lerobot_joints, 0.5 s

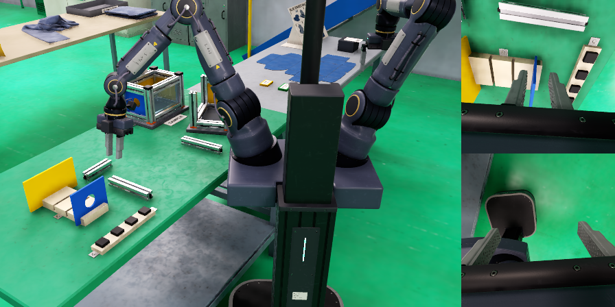R joints -14 -6 -12 106 -21 82 5, 333 -295 351, 0 0 -100, 0 -100 0, 110. L joints 38 13 -64 108 8 39 -130, -6 598 172, -19 10 -98, -46 -89 0, 30. Torso joints 595. Base. Camera -1280 176 888, 87 3 -49, 4 -100 0
{"right_j1.pos": -14.4, "right_j2.pos": -6.2, "right_j3.pos": -12.4, "right_j4.pos": 105.5, "right_j5.pos": -21.5, "right_j6.pos": 81.9, "right_j7.pos": 5.4, "right_grip.pos": 100, "left_j1.pos": 38.5, "left_j2.pos": 13.2, "left_j3.pos": -64.4, "left_j4.pos": 107.7, "left_j5.pos": 8.3, "left_j6.pos": 39.5, "left_j7.pos": -130.0, "left_grip.pos": 27, "t1.pos": 595.0, "forward.pos": 0.0, "left.pos": 0.0, "turn_left.pos": 0.0}

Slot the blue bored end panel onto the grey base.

{"right_j1.pos": -14.4, "right_j2.pos": -6.2, "right_j3.pos": -12.4, "right_j4.pos": 105.5, "right_j5.pos": -21.5, "right_j6.pos": 81.9, "right_j7.pos": 5.4, "right_grip.pos": 100, "left_j1.pos": 72.4, "left_j2.pos": 25.2, "left_j3.pos": -49.2, "left_j4.pos": 90.8, "left_j5.pos": 27.2, "left_j6.pos": 45.9, "left_j7.pos": -156.8, "left_grip.pos": 27, "t1.pos": 595.0, "forward.pos": -0.2, "left.pos": 0.2, "turn_left.pos": 0.0}
